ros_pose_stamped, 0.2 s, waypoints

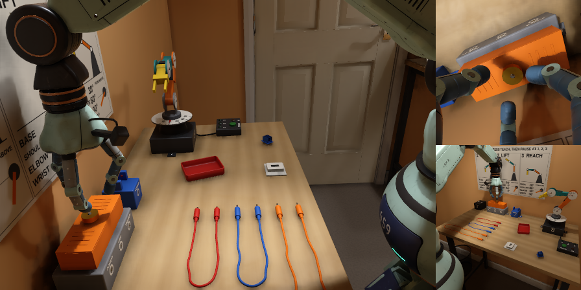R 599 53 139, 0 0 -100, 82 57 0, 42, tips 0 -30 147, 25 14 146, -25 14 146. Base. Camera 371 509 433, 3 -90 -43, -100 0 -6
pose: {position: {x: 0.5986, y: 0.0533, z: 0.1391}, orientation: {x: -0.462, y: -0.887, z: -0.001, w: 0.000}}
gripper: {position: 0.0425}
thumb: {thumb_x: 0.0000, thumb_y: -0.0297, thumb_z: 0.1466}
index: {index_x: 0.0252, index_y: 0.0144, index_z: 0.1464}
middle: {middle_x: -0.0252, middle_y: 0.0144, middle_z: 0.1464}
base: {forward: 0.0000, left: 0.0000, turn_left: 0.000}

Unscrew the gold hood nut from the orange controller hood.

pose: {position: {x: 0.5986, y: 0.0533, z: 0.1351}, orientation: {x: -0.521, y: -0.853, z: -0.001, w: 0.000}}
gripper: {position: 0.0433}
thumb: {thumb_x: 0.0000, thumb_y: -0.0300, thumb_z: 0.1463}
index: {index_x: 0.0259, index_y: 0.0146, index_z: 0.1468}
middle: {middle_x: -0.0259, middle_y: 0.0146, middle_z: 0.1468}
base: {forward: 0.0000, left: -0.0002, turn_left: 0.000}
